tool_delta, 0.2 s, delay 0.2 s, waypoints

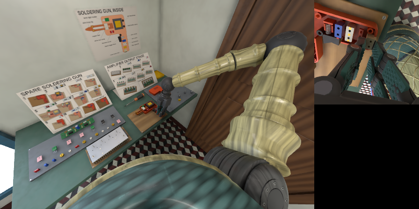R 27 598 476, -17 97 -15, 65 -1 -76, 15. Base. Head -27 47. Camera 1454, 0 73 68, 100 0 0

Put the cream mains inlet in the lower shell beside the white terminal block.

R501500508500500500494 B500500500 E501500
